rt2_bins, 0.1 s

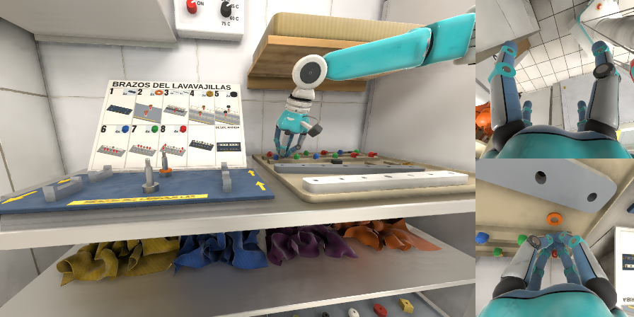R 465 -433 44, 34 -11 -93, 85 45 26, 0, tips 0 -7 124, 8 0 125, 0 6 124, -8 0 124. L 296 340 128, 0 0 -100, 0 -100 0, 126, tips 0 73 123, 73 0 123, 0 -73 123, -73 0 123. Base. Head -34 12. Camera 154 -53 123, 81 -55 -20, -56 -83 0

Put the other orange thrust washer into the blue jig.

0 126 129 126 133 135 120 254 128 132 125 122 128 123 128 123 123 134 128 123 128 128 128 128 128 128 0 128 128 128 128 128 128 128 128 128 128 128 128 128 128 128 128 128
